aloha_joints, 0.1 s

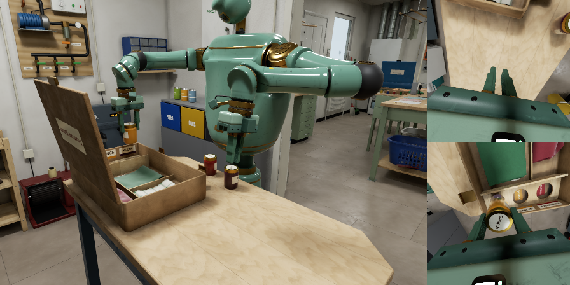R joints 93 32 -96 96 119 -100 -1, 480 -138 174, -1 0 -100, 99 11 -1, 51. L joints 57 78 -57 126 105 -102 -7, 385 360 182, 17 2 -98, -98 -10 -17, 13. Torso joints 389. Base. Camera 844 872 438, -58 -76 -30, -80 61 1
[0.994, 1.369, -0.999, 2.208, 1.840, -1.778, -0.114, 0.12, 1.628, 0.560, -1.680, 1.676, 2.080, -1.747, -0.022, 0.46, 0.389, 0.000, 0.000, 0.000]

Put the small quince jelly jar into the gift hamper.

[0.994, 1.370, -0.999, 2.208, 1.839, -1.776, -0.115, 0.12, 1.609, 0.504, -1.655, 1.502, 2.082, -1.760, -0.133, 0.40, 0.389, 0.000, 0.000, 0.000]
